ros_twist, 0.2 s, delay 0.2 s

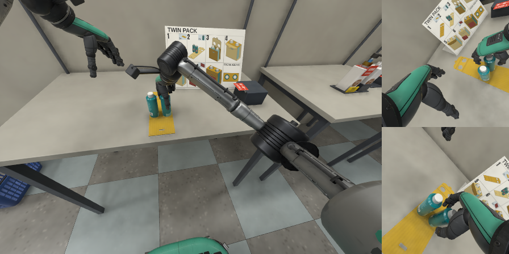R 642 -13 70, 2 -2 -100, 98 21 1, 59, tips 15 9 125, 24 83 125, 7 84 125, -10 42 60, -22 39 55. L 678 161 193, -5 0 -100, -87 50 4, 96, tips 15 12 123, 21 -106 124, 4 -106 125, -13 -107 122, -28 -104 102. Base. Head -12 32. Camera 193 -18 374, 68 -17 -72, -19 -98 5

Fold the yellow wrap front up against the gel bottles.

right_twist: {linear: {x: 0.001, y: 0.000, z: 0.077}, angular: {x: 0.02, y: -0.02, z: 0.00}}
right_gripper: {position: 0.059}
right_thumb: {thumb_x: 0.000, thumb_y: 0.000, thumb_z: 0.000}
right_index: {index_x: 0.000, index_y: 0.000, index_z: 0.000}
right_middle: {middle_x: 0.000, middle_y: 0.000, middle_z: 0.000}
right_ring: {ring_x: 0.000, ring_y: 0.001, ring_z: 0.008}
right_little: {little_x: 0.000, little_y: 0.000, little_z: 0.000}
left_twist: {linear: {x: 0.000, y: 0.000, z: 0.000}, angular: {x: 0.00, y: 0.00, z: 0.00}}
left_gripper: {position: 0.096}
left_thumb: {thumb_x: 0.000, thumb_y: 0.000, thumb_z: 0.000}
left_index: {index_x: 0.000, index_y: 0.000, index_z: 0.000}
left_middle: {middle_x: 0.000, middle_y: 0.000, middle_z: 0.000}
left_ring: {ring_x: 0.000, ring_y: 0.000, ring_z: 0.000}
left_little: {little_x: 0.000, little_y: 0.000, little_z: 0.000}
cmd_vel: {linear: {x: 0.000, y: 0.000}, angular: {z: 0.00}}
head: {pan: 0.00, tilt: 0.00}
